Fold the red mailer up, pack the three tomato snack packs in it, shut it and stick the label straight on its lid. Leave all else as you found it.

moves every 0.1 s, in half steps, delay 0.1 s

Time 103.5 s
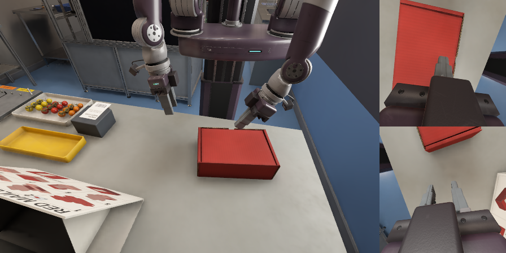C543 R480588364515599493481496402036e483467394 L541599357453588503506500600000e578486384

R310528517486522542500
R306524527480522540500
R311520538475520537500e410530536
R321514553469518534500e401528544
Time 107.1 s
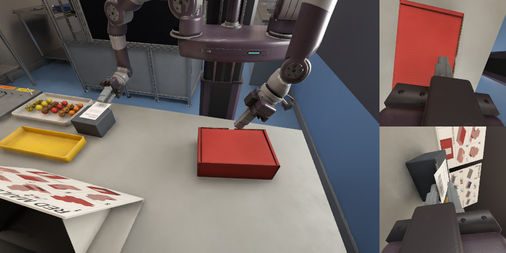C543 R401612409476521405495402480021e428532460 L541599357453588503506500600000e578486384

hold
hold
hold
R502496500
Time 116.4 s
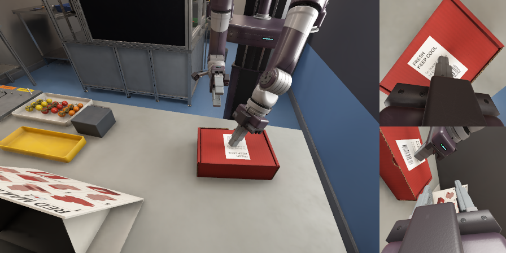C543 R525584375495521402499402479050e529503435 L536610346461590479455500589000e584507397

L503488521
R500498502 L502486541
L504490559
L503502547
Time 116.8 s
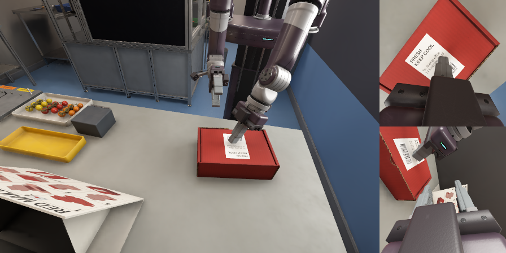C543 R524584374495521402499402479050e528503436 L536608350461590480454500589000e584504400

L501510518
L502512502
L502512498
L502510500
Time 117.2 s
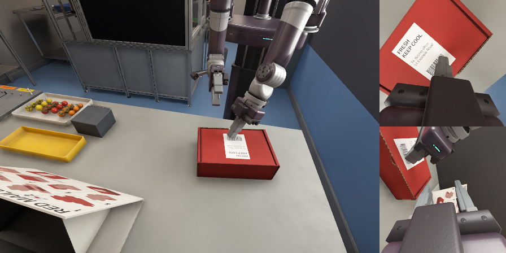C543 R524584375495521402499402479050e528503436 L537610356461590480455500589000e584504403

L502514502
hold
hold
hold
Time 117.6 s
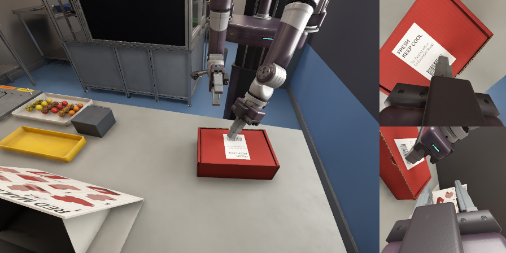C543 R524583375495521402499402479050e528503435 L537610355460589479455500589000e584504403

hold
R502498498
hold
hold
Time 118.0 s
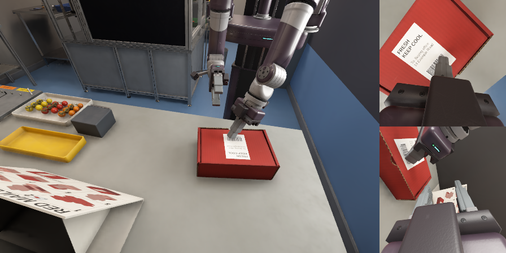C543 R524583375495521402499402479050e528503435 L537610355460589479455500589000e584504403

hold
L502490502
L508464503502500500540
L532436503500500500540
L564424507500500500538
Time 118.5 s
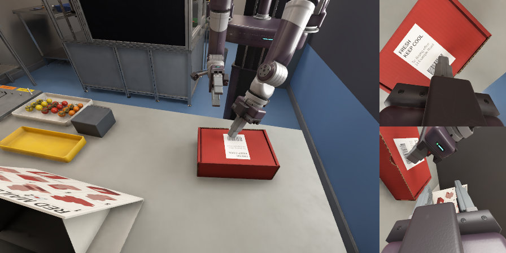C543 R524584374495521402499402479050e528503435 L537607355460590480454499589012e585501403

L576420509
L578422509
L578426507500500498500
L572432506
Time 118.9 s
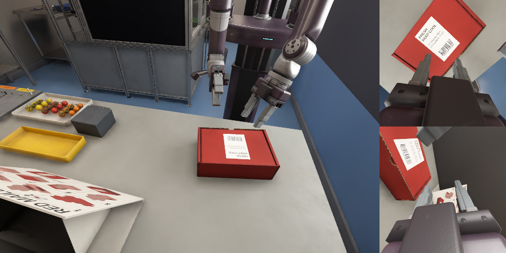C543 R525583375495521402499402479050e529503435 L552590356460589480454500589050e596485408

L546456505
hold
hold
hold
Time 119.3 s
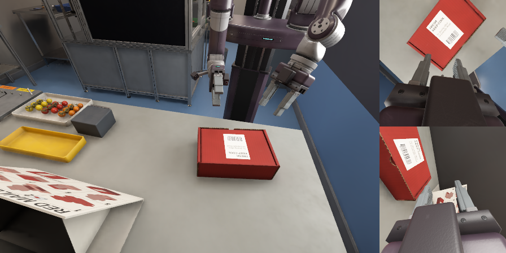C543 R525583375495521402499402479050e528503435 L562581357460590480454500589050e603477411

hold
hold
hold
hold
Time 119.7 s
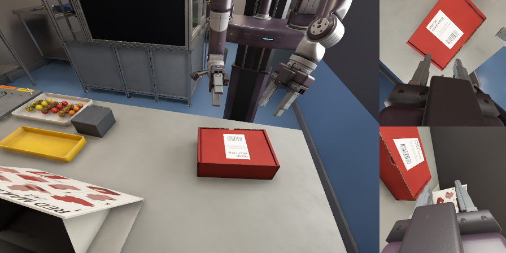C543 R524584375495521402499402479050e529503435 L562581357461590480454500589050e603477411

hold
hold
hold
hold
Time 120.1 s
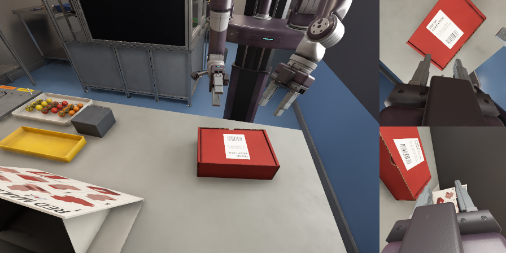C543 R524584375495521402499402479050e529503435 L562581357461590480454500589050e603477411

hold
hold
hold
hold
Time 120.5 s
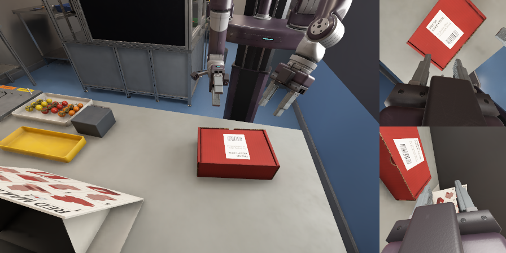C543 R524584375495521402499402479050e529503435 L562581357461590480454500589050e603477411

done
